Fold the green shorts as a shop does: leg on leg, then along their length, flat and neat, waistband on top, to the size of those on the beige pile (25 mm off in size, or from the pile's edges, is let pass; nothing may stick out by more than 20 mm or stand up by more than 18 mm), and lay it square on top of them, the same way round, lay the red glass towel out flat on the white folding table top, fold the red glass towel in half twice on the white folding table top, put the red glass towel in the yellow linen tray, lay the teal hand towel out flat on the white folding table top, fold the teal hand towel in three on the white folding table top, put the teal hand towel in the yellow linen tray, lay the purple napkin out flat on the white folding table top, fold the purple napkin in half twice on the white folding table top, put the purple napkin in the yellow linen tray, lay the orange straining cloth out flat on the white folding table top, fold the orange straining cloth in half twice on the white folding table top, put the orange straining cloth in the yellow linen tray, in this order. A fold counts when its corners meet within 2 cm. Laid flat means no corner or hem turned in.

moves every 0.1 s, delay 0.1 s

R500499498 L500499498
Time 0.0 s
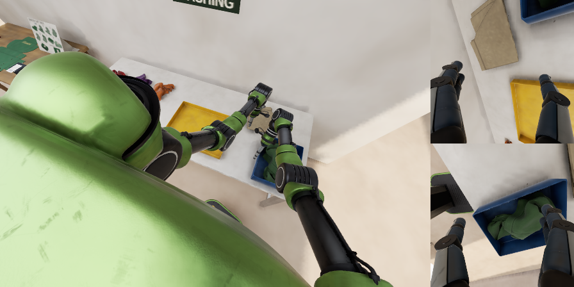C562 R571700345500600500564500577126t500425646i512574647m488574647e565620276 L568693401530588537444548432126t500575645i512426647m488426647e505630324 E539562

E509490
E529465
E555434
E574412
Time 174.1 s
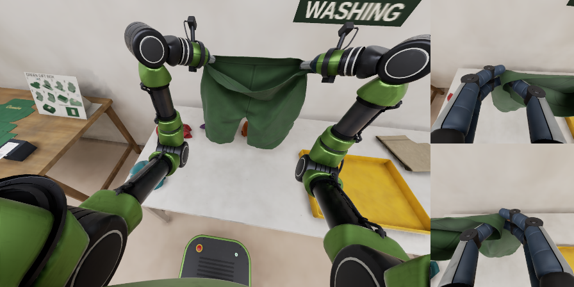C552 R576559375506547588600500494000t500496645i512503647m488503647e585617308 L489560387518547586598500479000t500505645i512496647m488497647e459618328 E508552

hold
hold
hold
hold
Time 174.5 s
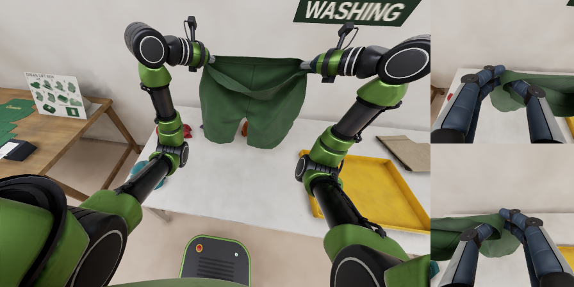C552 R576559375506547588600500494000t500496645i512503647m488503647e585617309 L489560387518547586598500479000t500505645i512496647m488497647e459618328 E508552

hold
hold
hold
hold
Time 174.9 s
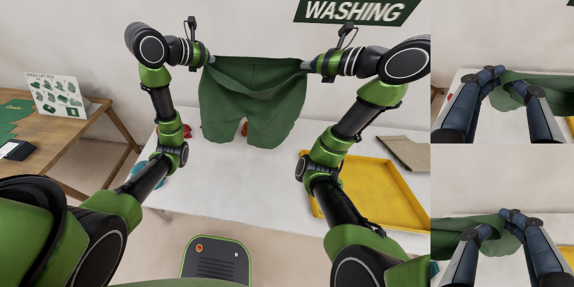C552 R576559375506547588600500494000t500496645i512503647m488503647e585617309 L489560387518547586598500479000t500505645i512496647m488497647e459618328 E508552

hold
hold
hold
hold
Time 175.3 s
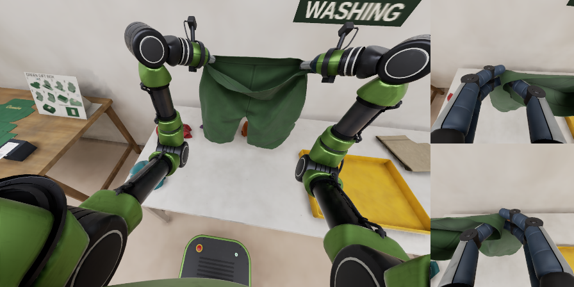C552 R576559375506547588600500494000t500496645i512503647m488503647e585617309 L489560387518547586598500479000t500505645i512496647m488497647e459618328 E508552

hold
hold
hold
hold
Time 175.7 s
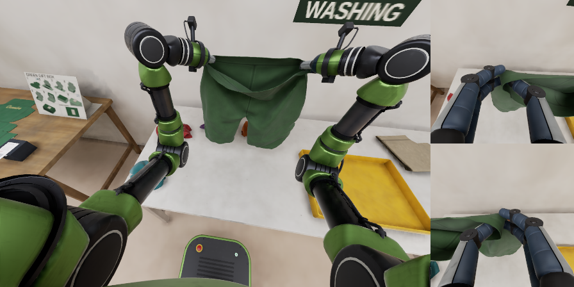C552 R576559375506547588600500494000t500496645i512503647m488503647e585617309 L489560387518547586598500479000t500505645i512496647m488497647e459618328 E508552

L499499499
R499499499 L499499500 B499500500
R499499501 L498499501 B498499500
R498499503 L497499503 B496498500
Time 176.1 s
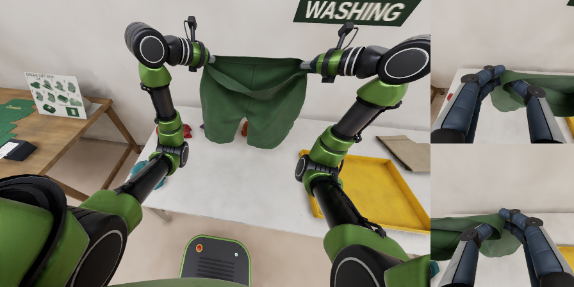C552 R576560375506547588600500494000t500496645i512503647m488503647e585617308 L489560387518547586598500479000t500505645i512496647m488497647e459618327 E508552

R498498504 L497499504 B495497500
R497498506 L497499506 B493497500
R497498508 L497499508 B492497500
R496499510 L496499510 B490496500
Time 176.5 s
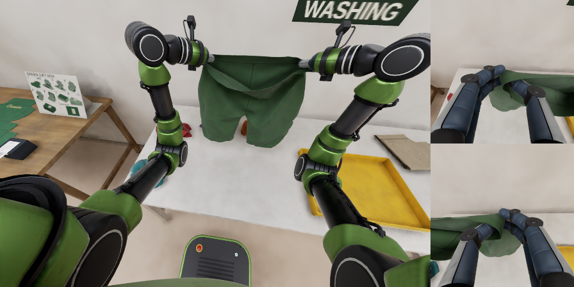C553 R578560373505547588600500494000t500496645i512503647m488503647e586617305 L490560385518547586598500479000t500505645i512496647m488497647e461618324 E508552

R495499512 L495498512 B489495500
R495499513 L495498513 B488495500
R496499514 L495498514 B488494500
R495499515 L494499516 B487494500
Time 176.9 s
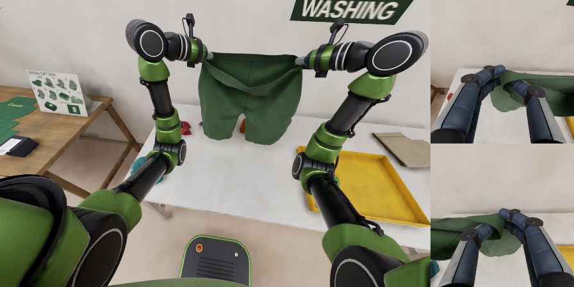C551 R572557384504547588600500495000t500496645i512503647m488503647e581614313 L485557394517547586598500481000t500505645i512496647m488497647e456614329 E508552

R495499517 L494499517 B486494500
R494498517 L494499517 B485494500
R494498517 L493499517 B485493500
R494498517 L494499517 B485493500
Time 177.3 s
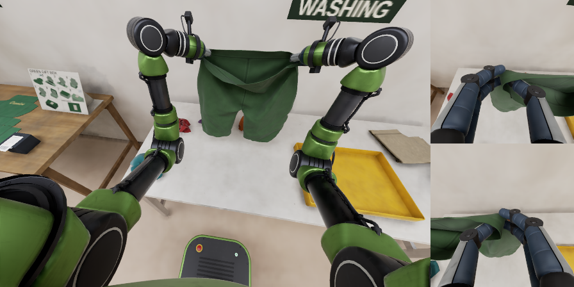C552 R576556385506547588600500493000t500496645i512503647m488503647e582611309 L488556398519548586598500479000t500505645i512496647m488497647e458611328 E508552

R494499517 L494499518 B485493500
R495500518 L494499518 B485493500
R494499517 L494499517 B486494500
R494498517 L494499516 B486494500
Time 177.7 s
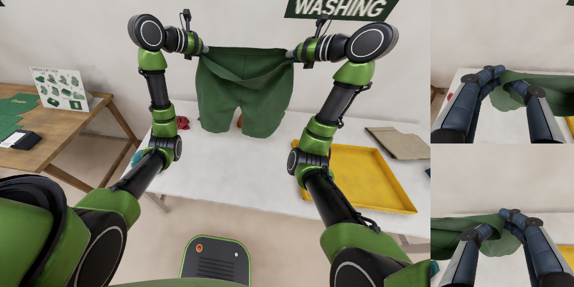C552 R573557394506547588600500493000t500496645i512503647m488503647e578611313 L486557407519547586598500478000t500505645i512496647m488497647e455611332 E508552

R494498516 L494499516 B486494500
R495499515 L494498515 B487494500
R496499513 L495498513 B489495500
R496499512 L496499513 B490495500
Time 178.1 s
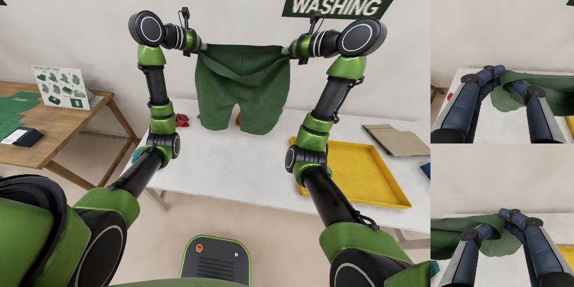C552 R570558399506547588600500493000t500496645i512503647m488503647e575610314 L482558411519547586598500479000t500505645i512496647m488497647e452610331 E508552

R496499512 L496500512 B490496500
R497499510 L496499510 B492497500
R497498507 L496498506 B493497500
R497498505 L496499505 B495497500
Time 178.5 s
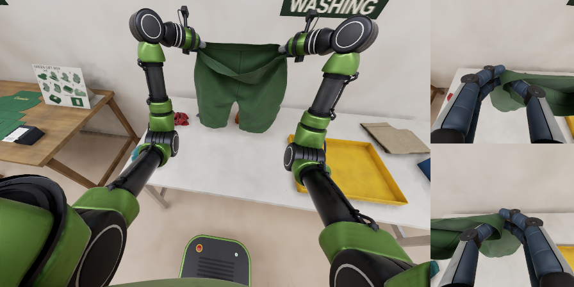C552 R570558410505547588600500494000t500496645i512503647m488503647e576608321 L482558421518547586598500480000t500505645i512496647m488497647e453608337 E508552

R499499503 L498499504 B496498500
R500499502
hold
hold
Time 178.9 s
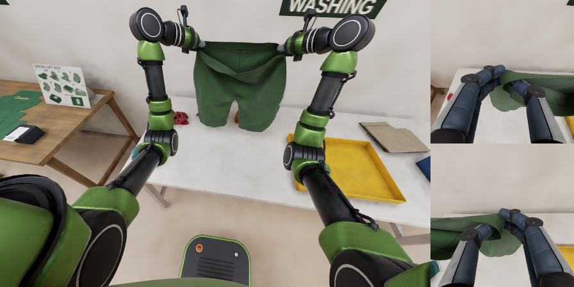C551 R570556409505547588600500494000t500496645i512503647m488503647e577606319 L483557421518547586598500480000t500505645i512496647m488497647e454606335 E508552

L499499499
hold
hold
R500499498
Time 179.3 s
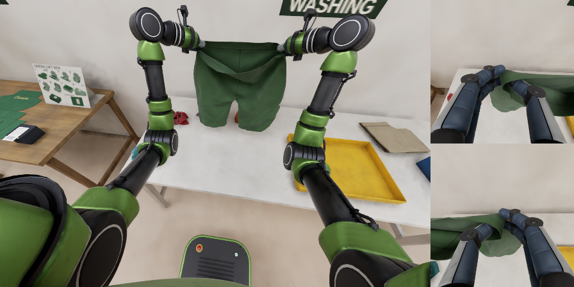C551 R570556409505547588600500494000t500496645i512503647m488504647e577606318 L483557420518547586598500480000t500505645i512496647m488497647e454606334 E508552

hold
hold
hold
hold
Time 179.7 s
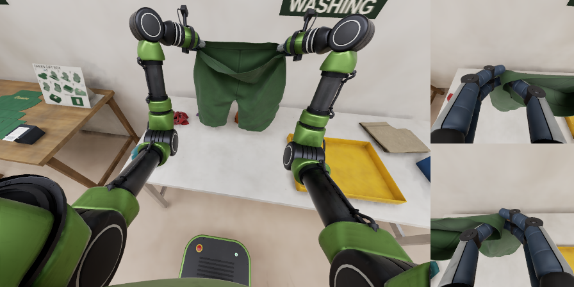C551 R570556409505547588600500494000t500496645i512503647m488504647e577606319 L483557421518547586598500480000t500505645i512496647m488497647e454606334 E508552

hold
hold
hold
hold
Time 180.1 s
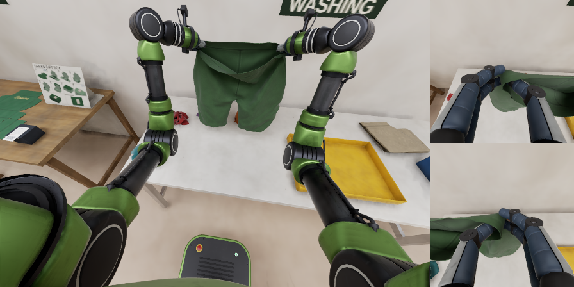C551 R570556409505547588600500494000t500496645i512503647m488504647e577606319 L483557421518547586598500480000t500505645i512496647m488497647e454606334 E508552

hold
hold
hold
hold
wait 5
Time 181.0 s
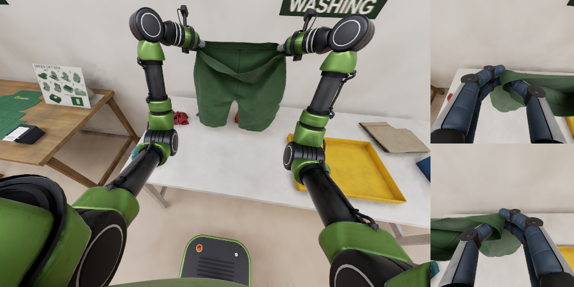C551 R570556409505547588600500494000t500496645i512503647m488504647e577606319 L483557421518547586598500480000t500505645i512496647m488497647e454606334 E508552

hold
hold
hold
hold
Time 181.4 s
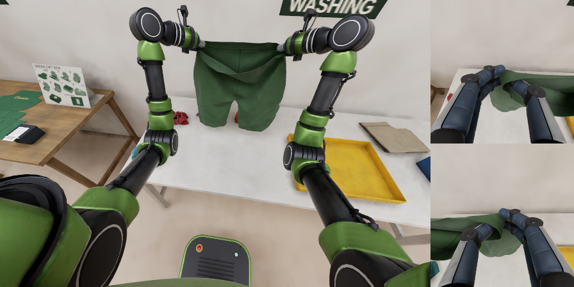C551 R570556409505547588600500494000t500496645i512503647m488503647e577606319 L483557421518547586598500480000t500505645i512496647m488497647e454606334 E508552

hold
R501501504 L501501503
R502503510501500500500 L503503510501500500500
R504507518 L504508518
R504512523502500500500 L505512524502500500500
R505516526503501500500 L505516526503500500500
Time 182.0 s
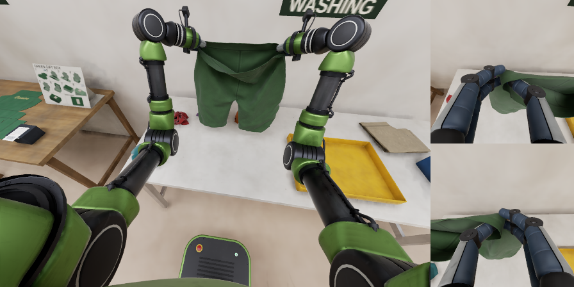C551 R571558413505547588600500494000t500496645i512503647m488504647e577606319 L484558424518547586598500480000t500505645i512496647m488497647e454606335 E508552

R504519525 L505519525
R504522522 L504522522
R503524519 L504525519
R502527516 L503528516
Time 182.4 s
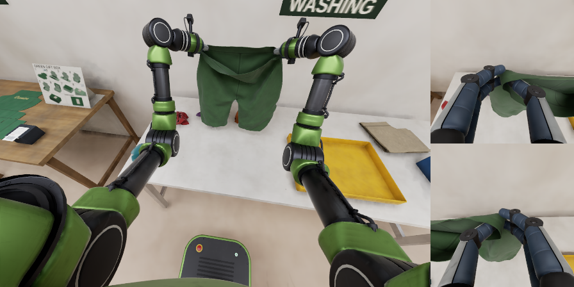C551 R572564422506545589600500493000t500496645i512503646m488504647e576607318 L485565433518545587598500480000t500505645i512496647m488497647e455607334 E508552

R502529512500500500500 L502530512499500500500
R500530503498500500500 L501530502498500500500
R499528493497500500500 L500528492497500500500
R498525483496500500500 L498526483497500501500
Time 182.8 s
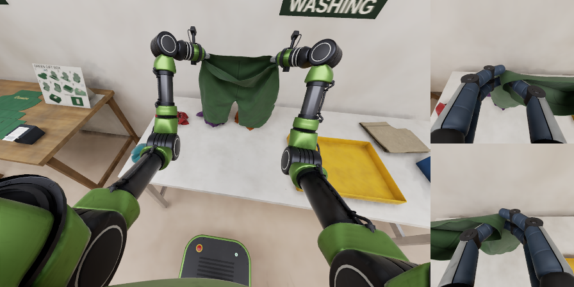C551 R573575427506546589600500493000t500496645i512503646m488504647e576611316 L486575438518546587598500480000t500505645i512496647m488497647e455611332 E508552

R497522477496500500500 L497522477497500501500
R497522474 L496522475497500501500
R497523474497500500500 L496523475497500500500
R497525475 L496524475497500500500
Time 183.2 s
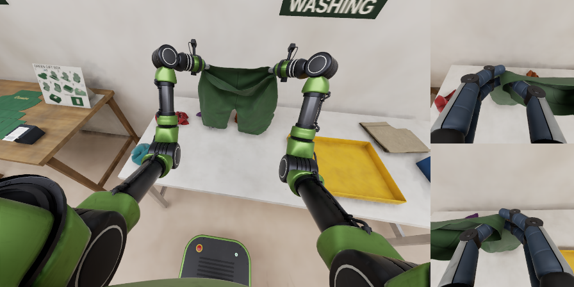C551 R572584421506549587600500493000t500496645i512503646m488504647e575618311 L485584432517549585598500480000t500505645i512496647m488497647e455618327 E508552

R496525476498500500500 L496524476
R496524475498500500500 L496524476498500500500
R496523475498500500500 L496524476498500501500
R496524475498500500500 L496524475498500501500
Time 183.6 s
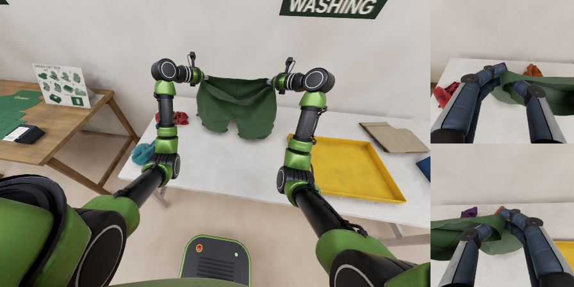C551 R571593413506551586600500493000t500496645i512503646m488504647e574626305 L484593424517551584598500480000t500505645i512496647m488497647e454627320 E508552

R496525475498500501500 L496524475498500501500
R497525475498500501500 L496524475498500500500
R497524475498500500500 L496524475498500500500
R497524475498500500500 L496524475498500500500
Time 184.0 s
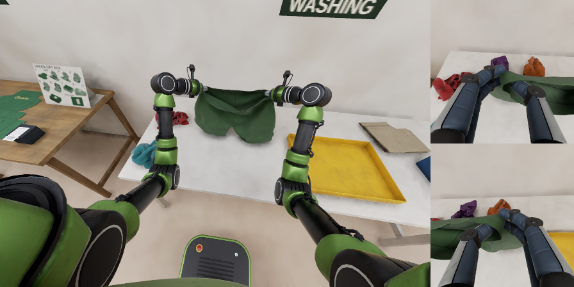C551 R570602404505553584600500493000t500496645i512503647m488504647e572634297 L483602416517553583598500480000t500505645i512496647m488497647e453634313 E508552

R497524474498500500500 L496524475498500500500
R497524475498500500500 L496523475498500500500
R496523475498500500500 L496523475498500501500
R496523475498500500500 L496523475498500501500
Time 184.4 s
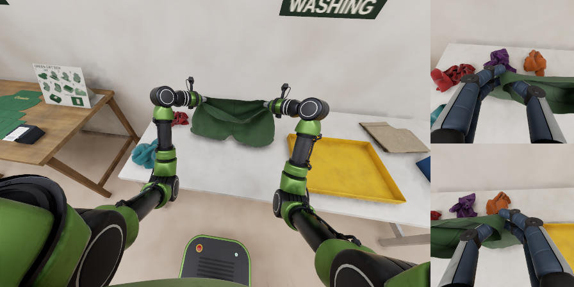C551 R569611396506555583600500493000t500496645i512503647m488504647e571641288 L482611407517555582598500480000t500505645i512496647m488497647e453641304 E508552

R497523475498500500500 L496524474498500501500
R497523475498500500500 L496524474498500500500
R497523475498500500500 L497524474498500500500
R497524475498500501500 L497524475498500500500
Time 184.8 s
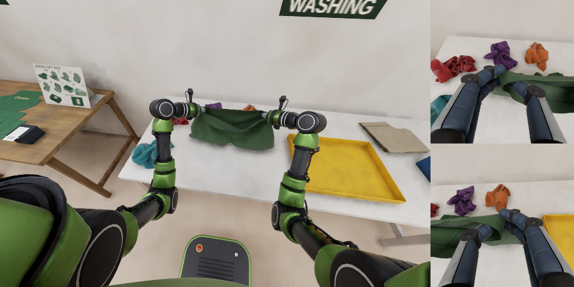C551 R568619387506557582600500493000t500496645i512503647m488504647e569647279 L480619399516557580598500480000t500505645i512496647m488497647e452647294 E508552

R497524475498500501500 L497523475498500500500
R496524475498500500500 L496524475498500501500
R496524475498500500500 L496524475498500501500
R496523475498500500500 L496524475
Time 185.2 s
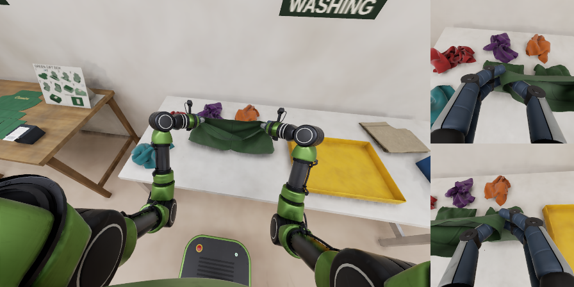C551 R567628379505559581600500493000t500496645i512503647m488504647e567651269 L479628390516559579598500480000t500505645i512496647m488497647e451651284 E508552

R497523475 L496524476498500500500
R497523476498500500500 L497523476498500500500
R496524476 L497524476498500500500
R496524476498500500500 L497524475498500500500
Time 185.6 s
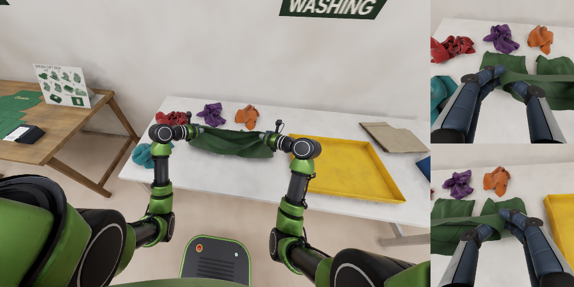C551 R566636371505561579600500493000t500496645i512503647m488504647e565655258 L478637382516561578598500480000t500505645i512496647m488497647e451655273 E508552

R496525475498500500500 L496524475
R496524475498500500500 L496524475498500501500
R496524476 L496524475
R497524476498500500500 L496524476
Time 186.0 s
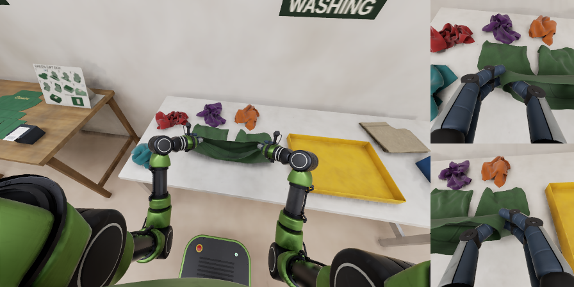C551 R564645363505562578600500493000t500496645i512503647m488504647e562657247 L477646374516562576598500480000t500505645i512496647m488497647e451657261 E508552

R497524476 L496524476498500500500
R497524475498500501500 L497524475
R497524475 L497523475498500500500
R497524475498500500500 L497524475
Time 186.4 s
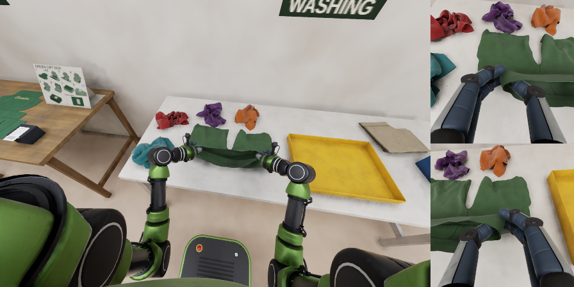C551 R563654355505564577600500494000t500496645i512503647m488504647e560657236 L476654366516564575598500480000t500505645i512496647m488497647e451657250 E508552

R497524475498500500500 L497524475498500501500
R497524475498500500500 L497524475
R497524475 L497524475
R496523475498500500500 L496524475498500500500
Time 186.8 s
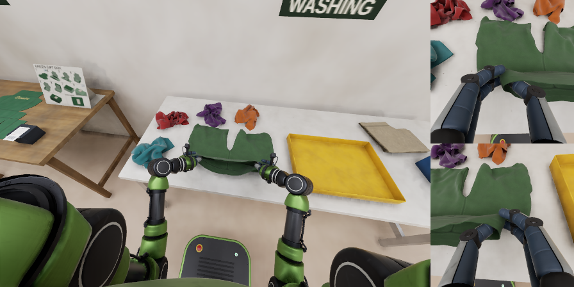C551 R562663346505566575600500494000t500496645i512503647m488504647e557657225 L475663357515566574598500480000t500505645i512496647m488497647e451657238 E508552

R496523475 L496524475
R496523474 L496523475
R496524474 L496523475
R497524474 L496523474
